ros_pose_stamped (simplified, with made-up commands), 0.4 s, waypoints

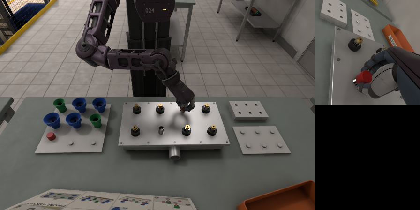R 497 36 89, 0 3 -100, 70 72 2, 18, tips 13 25 104, 20 56 105, 5 55 104, -8 36 47, -18 35 42. Base. Camera 914 -160 583, -65 15 -74, 19 98 3
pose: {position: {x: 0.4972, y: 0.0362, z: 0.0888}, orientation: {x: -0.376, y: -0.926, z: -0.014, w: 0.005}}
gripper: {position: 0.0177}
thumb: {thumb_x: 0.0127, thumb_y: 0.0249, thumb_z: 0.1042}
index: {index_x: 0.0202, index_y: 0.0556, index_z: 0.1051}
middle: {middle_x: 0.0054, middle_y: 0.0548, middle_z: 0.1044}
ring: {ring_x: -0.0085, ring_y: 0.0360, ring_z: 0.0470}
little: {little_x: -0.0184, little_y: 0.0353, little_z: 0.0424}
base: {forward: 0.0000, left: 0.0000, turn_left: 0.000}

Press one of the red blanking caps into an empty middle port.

pose: {position: {x: 0.4969, y: 0.0360, z: 0.0787}, orientation: {x: -0.376, y: -0.926, z: -0.014, w: 0.005}}
gripper: {position: 0.0004}
thumb: {thumb_x: 0.0188, thumb_y: 0.0603, thumb_z: 0.0860}
index: {index_x: 0.0170, index_y: 0.0354, index_z: 0.0980}
middle: {middle_x: 0.0041, middle_y: 0.0383, middle_z: 0.0971}
ring: {ring_x: -0.0086, ring_y: 0.0362, ring_z: 0.0470}
little: {little_x: -0.0184, little_y: 0.0344, little_z: 0.0434}
base: {forward: -0.0003, left: -0.0006, turn_left: -0.001}
